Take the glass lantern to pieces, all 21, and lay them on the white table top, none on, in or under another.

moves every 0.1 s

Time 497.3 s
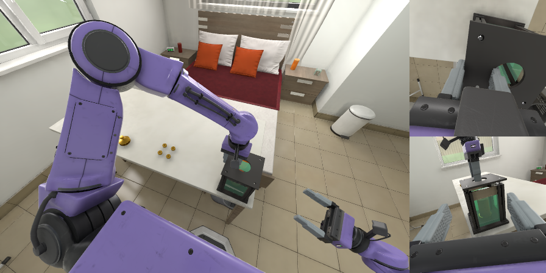C550 R580623283422497563563500578094e615591172 L527627323500600500591500458043e459524315

L501494500
L501495501
L501496501
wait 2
L501498501
L501497501
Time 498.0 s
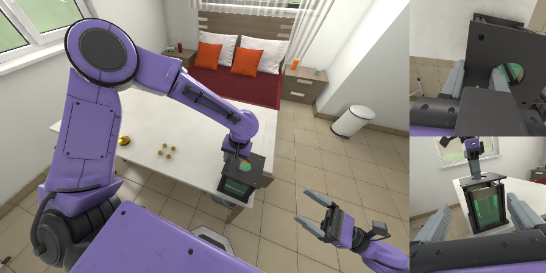C550 R580623283422497563563500578094e615591172 L527626323500600500591500458043e458524315

hold
L500495501
L499494500
L499493499
L500493499
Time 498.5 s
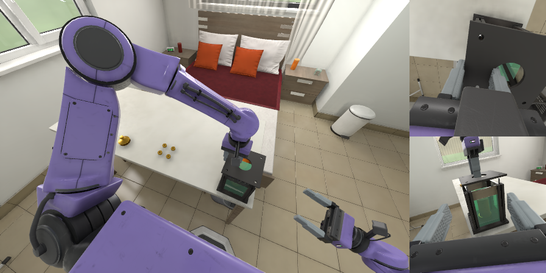C550 R580623283422497563563500578094e615591172 L527624323500600500591500458043e457523314

L500494499
hold
hold
hold
L500495499
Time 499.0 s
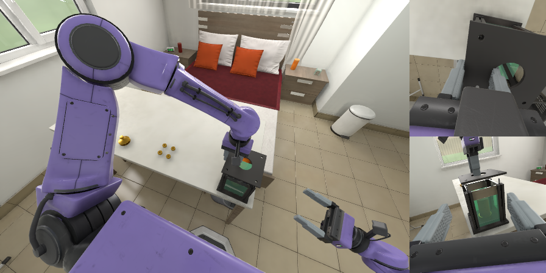C550 R580623283422497563563500578094e615591172 L527623323500600500591500458043e457523314

L499490500
L495485502
L487483506500499499500e481496500
L475486511e471497501
L463492515500498499500e463499502
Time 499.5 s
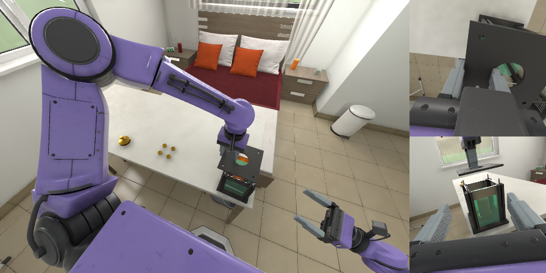C550 R580623283422496563563500578094e615591172 L521617326501600500591499459043e451521313

L456497519e459501501
L453501521499498500500e458503500
L452502523e458506500
L451503524500498500500e458508498
L452504524500498500500e459509497
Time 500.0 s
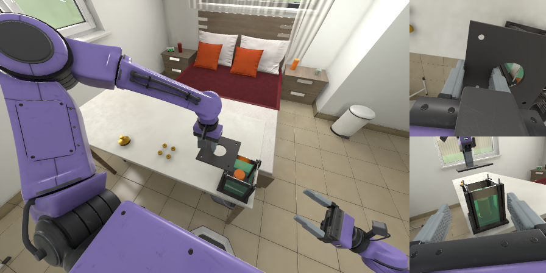C550 R580623283422496563563500578094e615591172 L500618336501600500592499462043e431522313

L453505523500498500500e461511496
L454505523e463513496
L454505523500498500500e463515494
L453507522e464516493
L453510521e466518493
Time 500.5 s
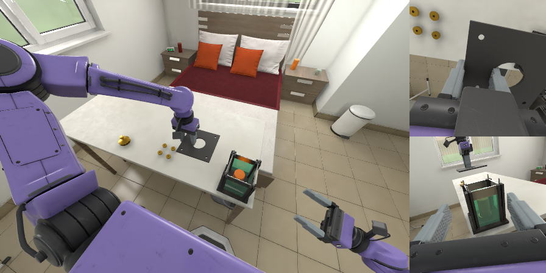C550 R580623283422497563563500578094e615591172 L480621346501600499593498464043e414528311

L454512520e468519493
L455513520e470521493
L455514521e472522492
L454515521e473523491
L453515520e475524491
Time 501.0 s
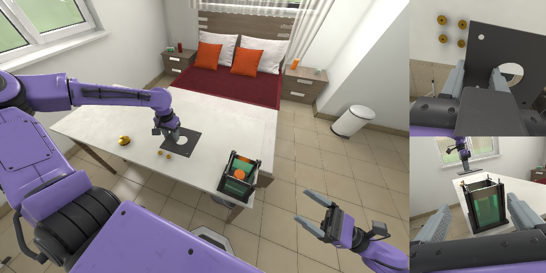C550 R580623283422497563563500578094e615591172 L459627355501600499593498464043e400538307

L452515520e476524490
L451515520e477524489
L450515519e479524489
L450515519e481523489
L451515518e483522489
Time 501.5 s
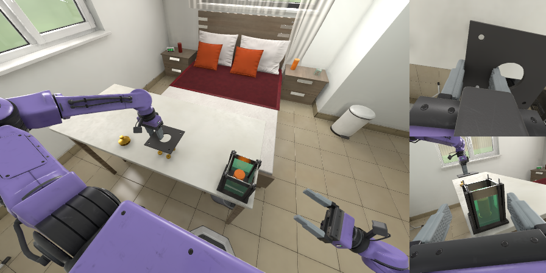C550 R580623283422497563563500578094e615591172 L437635363502600499593498464043e389549302

L451514518e487520492
L451513518e495506496
L451512519e503493501
L451512520e509486506
L452512520e511488509
